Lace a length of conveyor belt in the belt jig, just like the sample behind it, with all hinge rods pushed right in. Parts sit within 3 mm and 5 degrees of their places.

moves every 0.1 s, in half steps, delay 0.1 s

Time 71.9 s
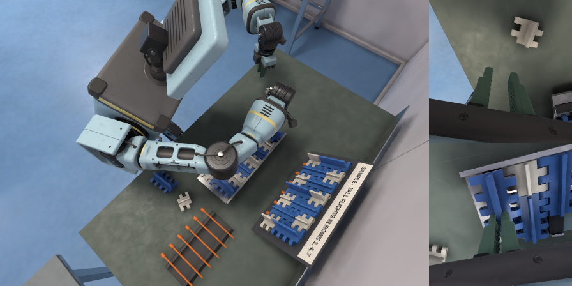C565 R554722373500600500435500424005e504670314 L548715438500600500532500405024e518665508

R500508500
R500510500
R500510500
R500508500
R500508500
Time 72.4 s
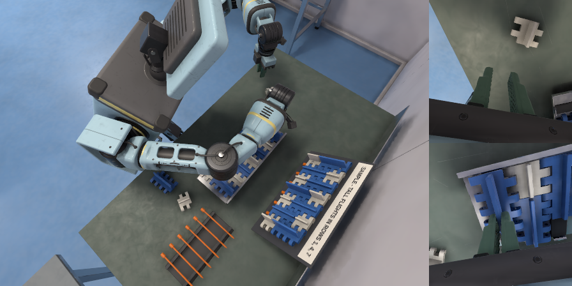C565 R554725373499600500435500424005e504671314 L548715438500600500532500405024e518665508

R500508500
R500508500
R500508500
hold
R500502500500500500515
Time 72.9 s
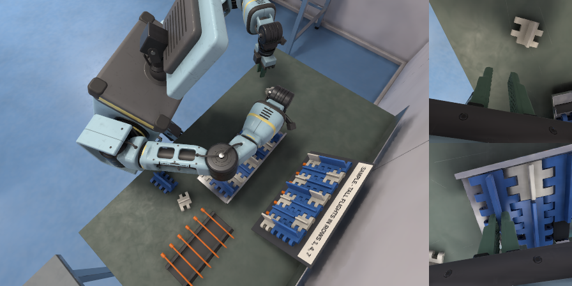C565 R554727373499600500435500424005e504672314 L548715438500600500532500405024e518665508

hold
hold
hold
hold
hold
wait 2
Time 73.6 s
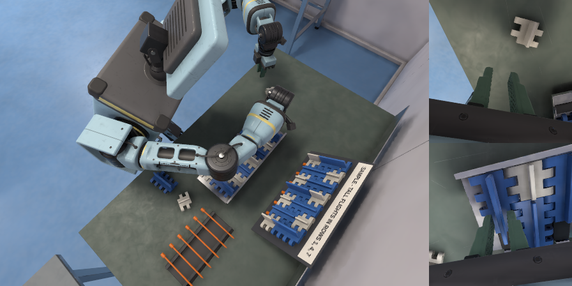C565 R554727373499600500435500424020e504672314 L548715438500600500532500405024e518665508

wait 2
R498482499
R496464494
R485454469
R472456446500504500504
R470470436500524500500
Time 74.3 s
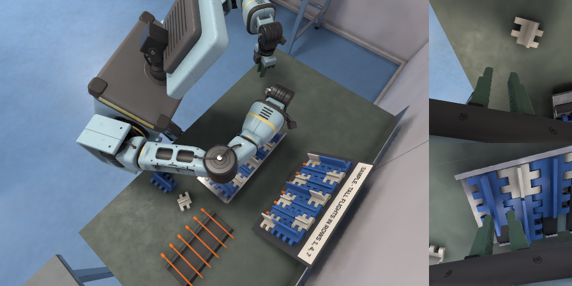C565 R551718367500600500435500424024e502668306 L548715438500600500532500405024e518665508

R469484438500548500500
R462494428499560502500
R455496410499564502500
R447498393500566500500e444490396
R443498382500566500500
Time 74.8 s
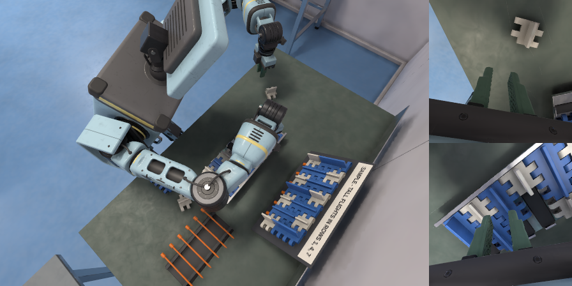C565 R538716341500600500403500474024e492666283 L548715438500600500532500405024e518665508

R439500381502566501500
R439500381501566503500
R439500381499566502500
R440498379499568502500
R440498379500568500500e397500432
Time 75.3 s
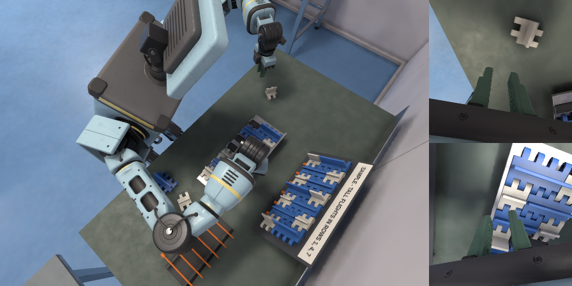C565 R523716312500600501405499530024e468667258 L548715438500600500532500405024e518665508

R440500379500566500500e391498440
R440500379499566502500
R441500382499566502500
R444498390499560502500
R449500403499554502500
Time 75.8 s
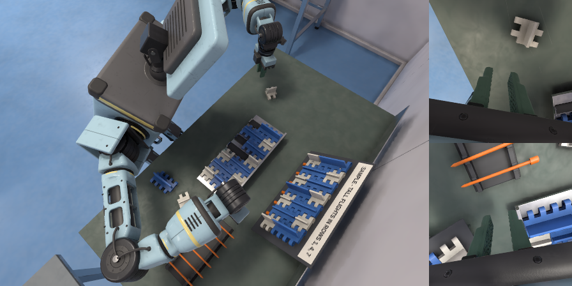C565 R507715280499600501439499579024e439669245 L548715438500600500532500405024e518666508

R463500426500540500500
R478500455500524500500
R491500481
R498500495
hold
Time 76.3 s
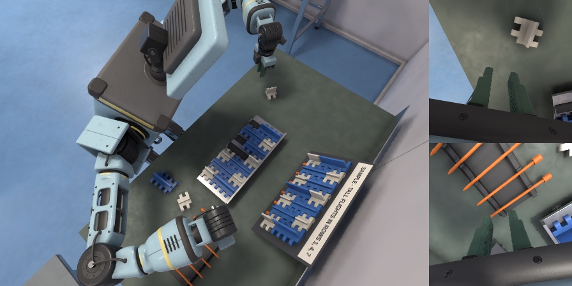C565 R502715269499600501457499590024e430671244 L548715438500600500532500405024e518666508

hold
R500500500500502500500 B499501500
B493503500
R499498502500500500500 B481508499
B468513498
R493494506 B456518498
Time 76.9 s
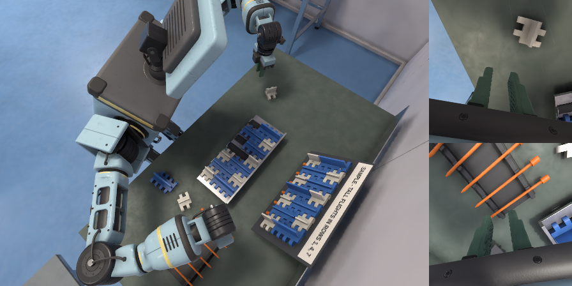C565 R498716272499600501458498591024e424671249 L545715441499600500532501405024e512665513

R496496505 B448521498
B444523498
B444522498
B447521498
B454518498
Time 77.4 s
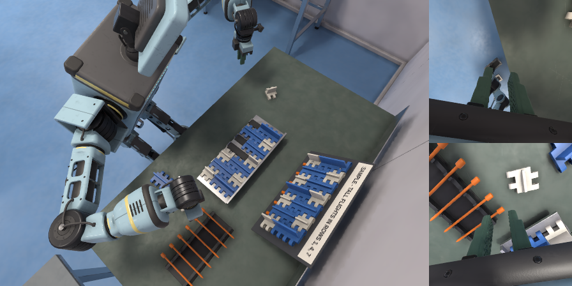C565 R474715293499600501458499591024e399671270 L522715462500600500531500405024e490666534

B464515498
B477510499
B490504500
hold
hold
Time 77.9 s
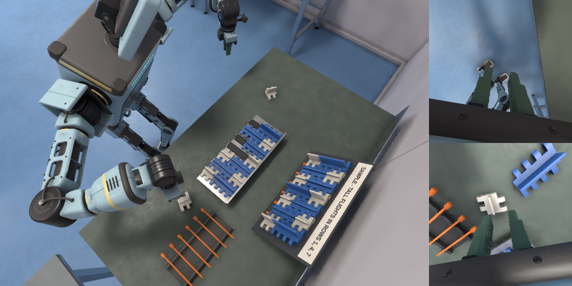C565 R462715303499600500459499591024e390671278 L511715472500600500531500405024e481666542

hold
hold
hold
hold
hold
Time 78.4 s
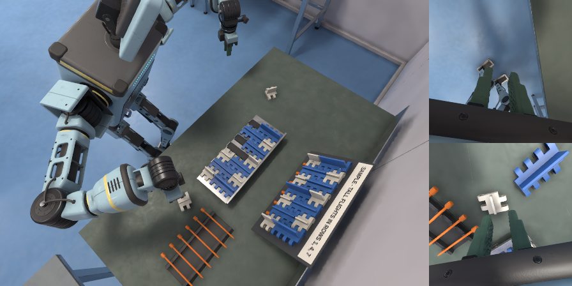C565 R462715302499600501459499591024e390671278 L511715471500600500531500405024e482666541

R508510497 L513502490
R513522495 L529506480
R524544491 L553514460
R529562489 L573518445
R525572489 L589520434e560484426
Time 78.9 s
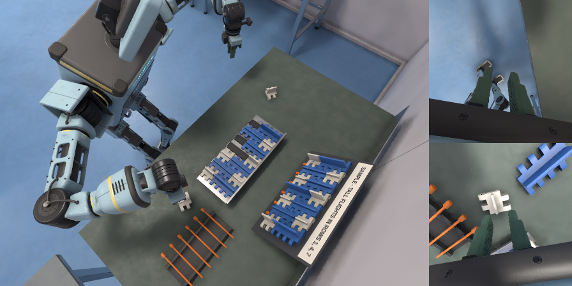C565 R466722301499600501459499591024e393673278 L519717465499600500531500405024e490664533

R515570491 L595520431e560488415
R508552497 L595520429e555494411
R502536501 L596522427e552500403
R500516500 L598524428e545504400
L595524429499498497500
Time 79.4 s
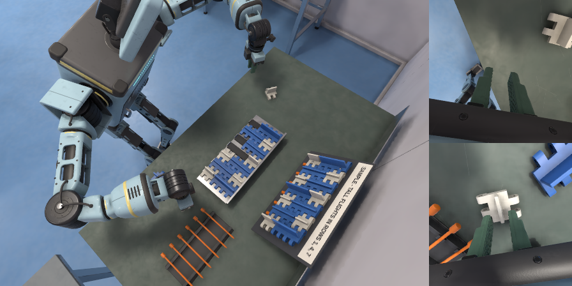C565 R469736300499600501459499591024e395677278 L545723446499600500531501405024e505662507

L586526436
L575526446
L551526464
L529522480
L514514493
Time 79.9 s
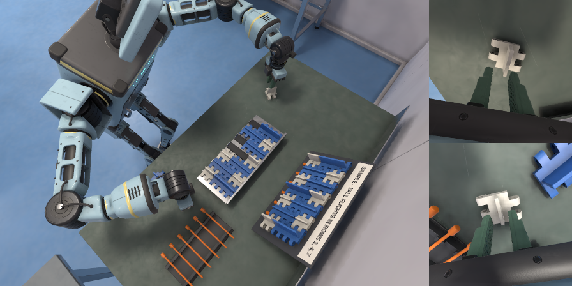C565 R469737300499600501459499591024e395677278 L564730432499600500532500405024e510668486

hold
hold
hold
R500504500
R500508500
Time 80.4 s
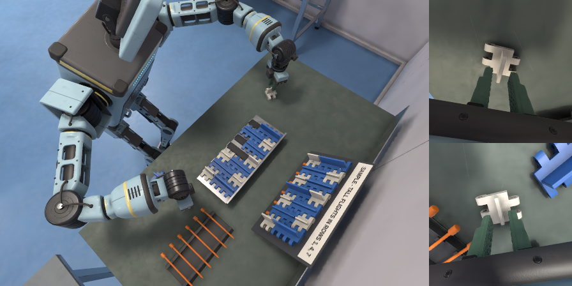C565 R469737300499600501459499591024e395677278 L565731432500600500532500405024e510668486

R500512500
R502514501
R502514501
R500514500
R499510497
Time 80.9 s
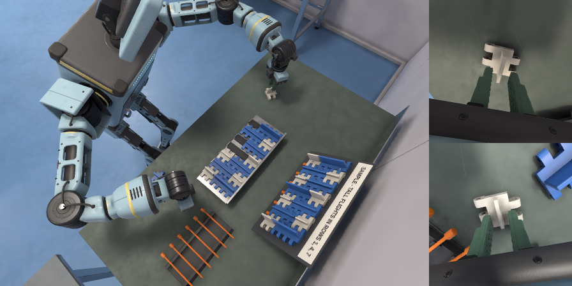C565 R469740300499600501458499591024e395678278 L565731432500600500532500405024e510668486

hold
R500502500
R499502502500500500476
R500500500
hold
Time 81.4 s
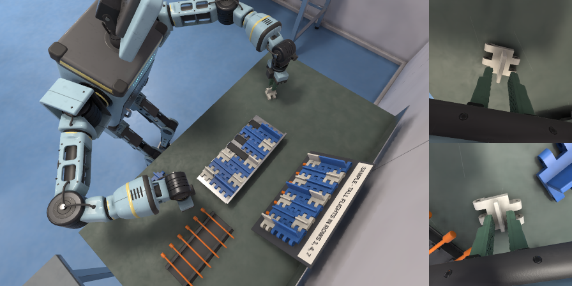C565 R469741300499600501458499591006e395678278 L565731432500600500532500405024e510668486

hold
hold
hold
R499480502
R502456505
R511424514
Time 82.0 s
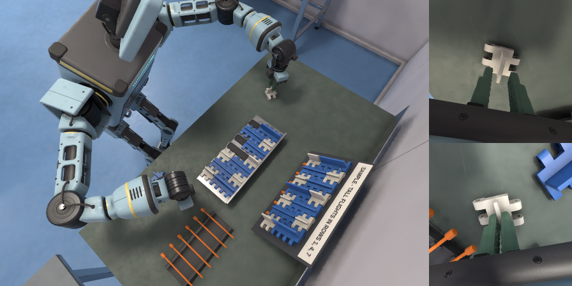C565 R469736300499600501459499591005e395677278 L565731432500600500532500405024e510668486

R521402527500498500500e526462505
R531408543500484500500
R539434555499468502500
R549458566499452502500
R558474576500440500500
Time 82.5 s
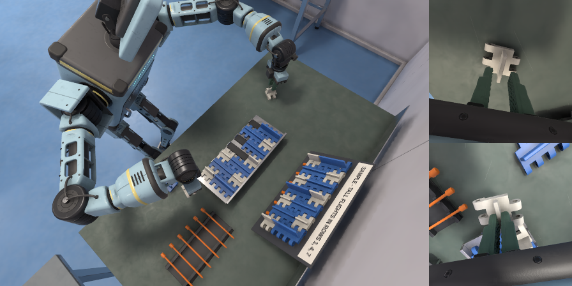C565 R478716312499600500440499580005e408669282 L565731432500600500532500405024e510668486

R569490590500432500500
R577500598500432500500e599492549
R580502600501432498500e597494557
R575500593501432498500e590492562 L500500500
R565502580501432498500
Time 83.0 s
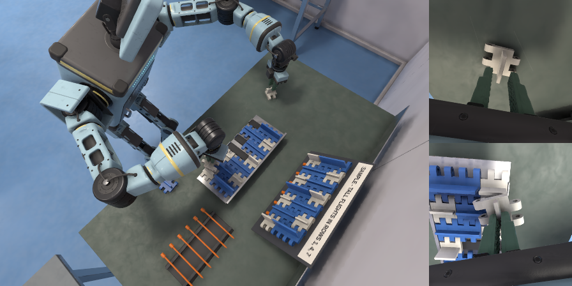C565 R498715337499600500404499528005e434667295 L565731432500600500532500405024e510668486

R557502567501432498500
R554502559501434498500
R553502557500432500500
R550502551500432500500
R545504546501432498500
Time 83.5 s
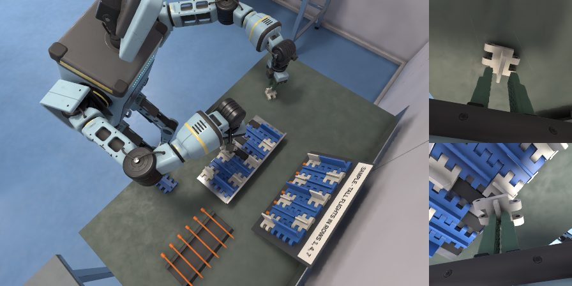C565 R513716354499600500406499466005e449668311 L565731432500600500532500405024e510668486

R537506539501432498500
R534508533500434500500
R534518533500450500500
R534528533499472497500
R524538524499488497500
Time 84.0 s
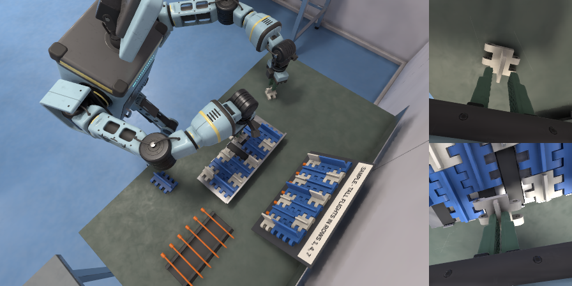C565 R522720363499600500434500425005e457670323 L565731432500600500532500405024e510668486

R512538512500496500500
R505524504
R502508501
hold
hold
hold
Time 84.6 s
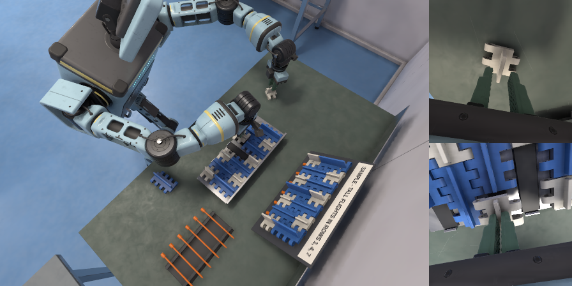C565 R524725365499600500435500424005e458673325 L565731432500600500532500405024e510668486

R501502498 L498504499
R501506498498500499500 L498506499499502502500
R501508498 L498506499
R500508500
R500508500 L500506500
R500510500 L500508500
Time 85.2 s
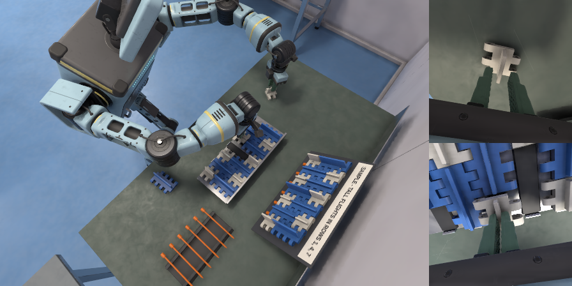C565 R524727365499600500435499424005e458674325 L564732432499600500531500405024e510669486

R500510500 L500510500
R500510500 L500512500
R500508500 L500512500
R500508500 L500512500
R500510500 L500510500
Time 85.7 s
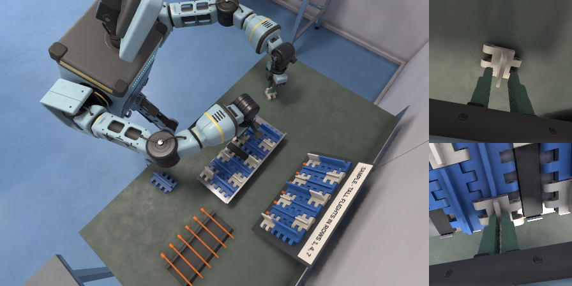C565 R524730365500600500435499424005e458675325 L564735432499600500531500405024e510671486

R500510500 L500510500
R500506500 L500506500
R500502500 L500504500
hold
R500502500500500500515 L500500500500500500476
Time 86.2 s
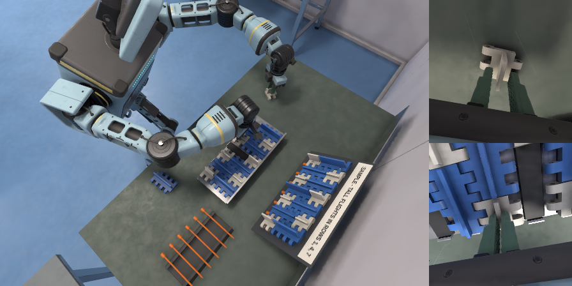C565 R524731365500600500435500424005e458676325 L564737432499600500531500405024e511671485

L500500500
hold
hold
hold
hold
R498482499 L496486494
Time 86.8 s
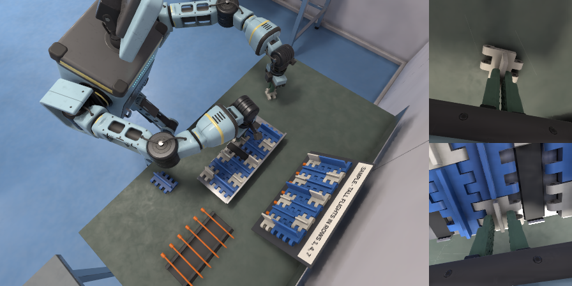C565 R524731365500600500435499424020e458676325 L564737432499600500531500405005e511671485

R491466496 L488472484500502500500
R466458483 L473464468501512498500
R439466466500500500504 L460466453501524498500
R411480449500498500500 L446460430500534500500e499474473
R395498442e425496403 L438456413502540501500e499470458
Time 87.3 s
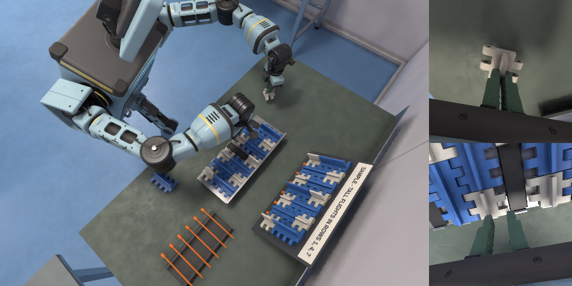C565 R512723358500600499436500423024e450672312 L556728421500600500516500401005e510666483

R387506439502498501500e415500405 L442458408502548501500e499474445
R385508438501496503500e407502410 L452460411500554500500
R386510440 L463466416499560502500
R386508440499498502500 L473466418500564500500
R385510438501496503500 L481474426500564500500
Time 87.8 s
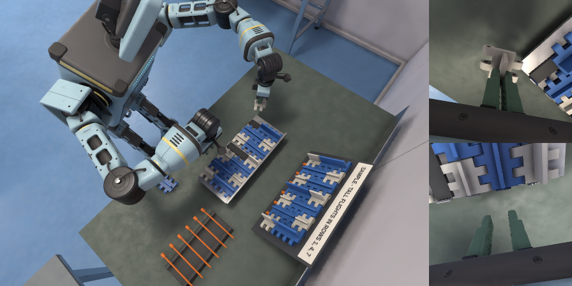C565 R485724344500600500437500422024e426673289 L545718400500600500470500405005e508661465

R385510438 L484484438500560500500
R385508440501498503500 L486498448500544500500
R386508440500498500500 L489510456498526499500
R394512444499496502500 L492522470498512499500
R405514449 L496530485
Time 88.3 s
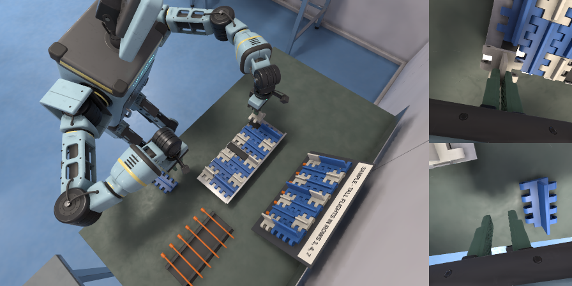C565 R455726327500600500439501420024e391676278 L541717385500600500434500424005e506663453

R435520464501498503500 L500522496
R463522479 L502508501500500500500
R486516492
R496506498
hold
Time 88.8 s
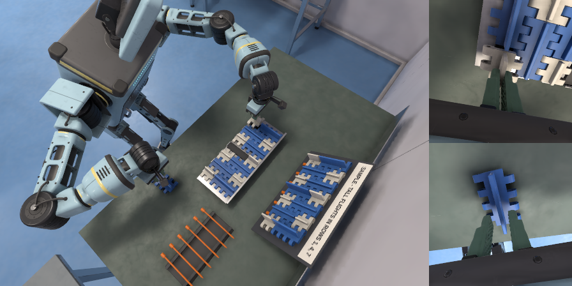C565 R442731321499600501440500420024e378677278 L541721384500600500434500425005e506665452

L500500500
hold
R500504500 L501504498
R500508500 L501506498
L501508498
L500510500
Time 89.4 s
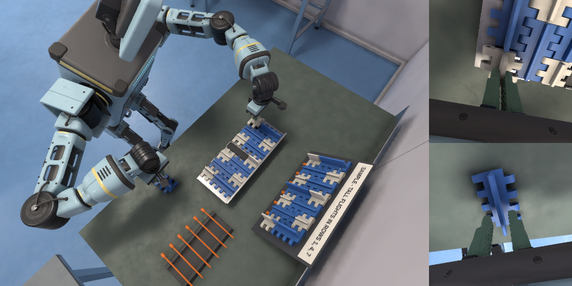C565 R442732321499600501440500420024e379677277 L541722384500600500434500425005e506665452

R500504500 L500510500
R500510500 L500508500
R500512500 L500508500
R500510500 L500510500
R500510500 L500510500
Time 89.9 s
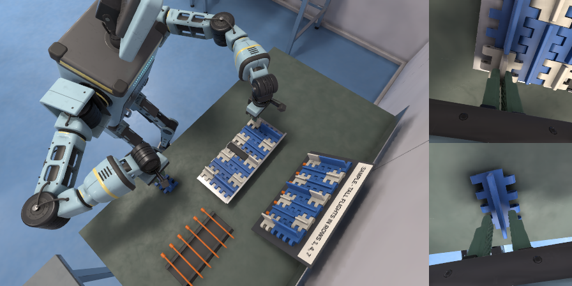C565 R442734321499600501440500420024e379678278 L541725384500600500434500425005e506667452

R500510500 L500508500
R500510500 L500508500
R500510500 L500508500
R500508500 L500506500
R500504500 L500504500
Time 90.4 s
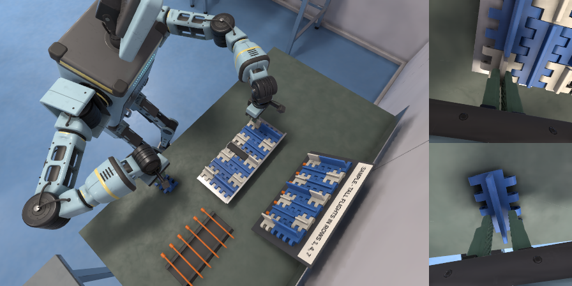C565 R442736321499600501440500420024e379679278 L541727383500600500434500425005e506668452

hold
R500500500500500500476 L500502500502500501515
hold
hold
hold
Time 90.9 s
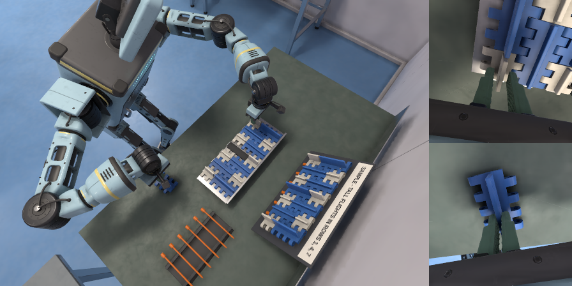C565 R442737321499600501440500420005e379679278 L541727383500600501434500425020e506668451

hold
hold
R502482501 L499484502
R504458502e506484501 L498466505
R514426508e521472498 L490454528
R530404516 L481454557500498500504
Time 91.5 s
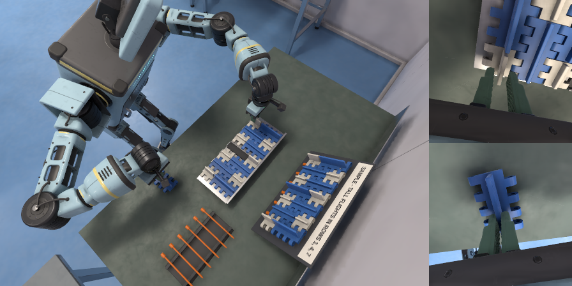C565 R444728321499600501440500420005e380676277 L540721386500600501434500425020e506664455

R558406528 L471468588500492500500e518466607
R585422540500502500500 L464478604498484499500
R605454549 L459492615499482502500
R616480554498502499500 L458498617501484503500
R620494556499502497500 L458498617501486503500
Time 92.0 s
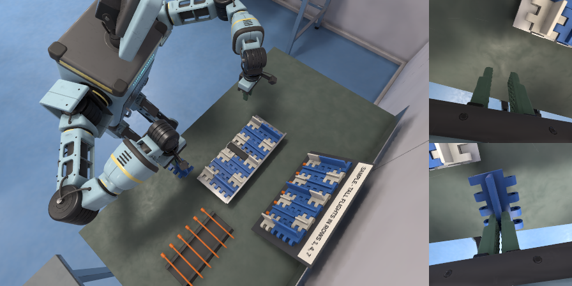C565 R467711332498600500439499420005e410669282 L530716413500600500443500418024e509659487

R620500556501504498500e614484553 L458500617500486500500
R620504554 L458498619500486500500e467502619
R624502551499502497500 L459498620501486503500e457502615
R624504547499504497500 L461500616501486503500
R622506541 L459500615502486501500
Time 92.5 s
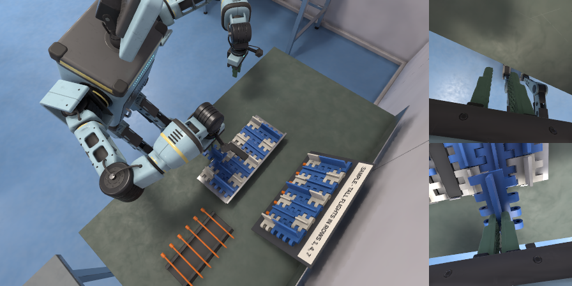C565 R500711346499600501437500422005e439666300 L519715445500600499454500411024e499660519

R610522534499504497500 L461500612502486501500
R591536526499504497500 L463498602502488501500
R556544512 L473500575499492502500
R523540502 L484500545499494502500
R507526494 L491500520
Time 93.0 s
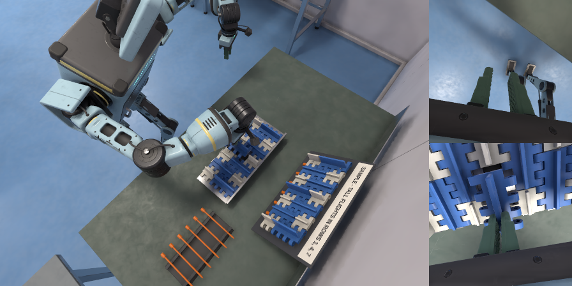C565 R519720353499600500435500424005e452670315 L511715467500600499463499407024e484666539

L498498505
hold
R500500500
hold
R501504498
R501506498501502503500
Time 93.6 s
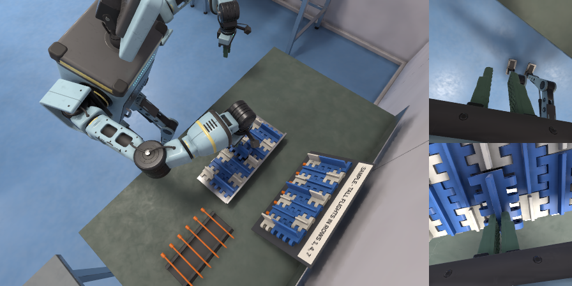C565 R519721352500600500435500424005e452671315 L510715468500600499463499407024e483666540

R501508498
R502508501500500500500
R500510500
R500508500
R500508500
